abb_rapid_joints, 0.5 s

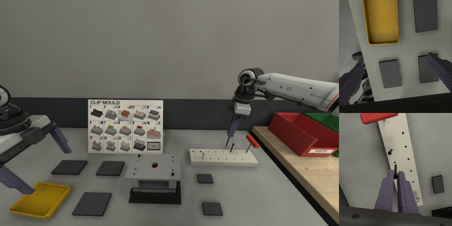R joints 104 39 -101 68 -79 92 -38, 570 -297 169, 0 0 -100, -91 41 0, 9. L joints 133 75 -124 110 -78 93 -60, 393 394 179, 0 0 -100, 100 -4 0, 128. Torso joints 394. Base. Camera 160 -1 526, 86 -1 -51, -1 -100 0
T_ROB_R: MoveAbsJ [103.7,38.8,-101.2,67.9,-79.2,92.0,-37.6], vmax, fine, tool0;
T_ROB_R: g_MoveTo 8.6;
T_ROB_L: MoveAbsJ [132.7,75.1,-124.2,109.8,-77.9,93.3,-60.2], vmax, fine, tool0;
T_ROB_L: g_MoveTo 128.0;
Set_torso [393.6];
Set_base [0.0,0.0,0.0];

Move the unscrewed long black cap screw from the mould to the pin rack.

T_ROB_R: MoveAbsJ [101.0,39.5,-101.7,69.2,-80.4,88.8,-37.2], vmax, fine, tool0;
T_ROB_R: g_MoveTo 0.0;
Set_base [0.1,0.0,0.0];
